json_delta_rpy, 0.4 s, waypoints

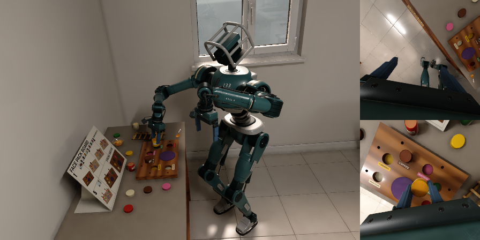R 516 -152 115, 25 3 -97, 14 -99 0, 38. L 469 299 351, 0 0 -100, 0 -100 0, 110. Base. Camera 1138 1156 1017, -46 -75 -47, -82 57 -9

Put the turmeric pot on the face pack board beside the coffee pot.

{"right": {"position": {"x": 65.2, "y": 82.3, "z": -16.7}, "rotation": {"roll": 0.2, "pitch": -0.3, "yaw": 32.6}, "grip": 0.29}, "left": {"position": {"x": 0.1, "y": 0.1, "z": -0.3}, "rotation": {"roll": -0.1, "pitch": 0.0, "yaw": 0.0}}, "base": {"forward": -0.1, "left": 0.0, "turn_left": 0.0}}
